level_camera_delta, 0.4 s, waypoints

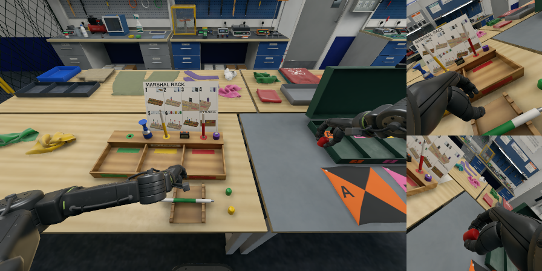R 398 362 333, 0 100 0, -4 0 100, 18, tips 13 24 104, 20 54 105, 5 54 105, -9 36 47, -19 35 43. L -75 530 279, 28 96 3, 4 2 -100, 28, tips 13 -19 105, 18 -60 106, 3 -59 105, -10 -61 102, -23 -62 92. Base. Head 0 45. Camera 638, 0 71 71, 100 0 0

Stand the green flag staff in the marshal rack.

R500500500500500500485t501516495i498494498m500491496r500500500l500500500 L530525470499508519500t500501500i500499500m500499500r500499500l500499500 B500500500
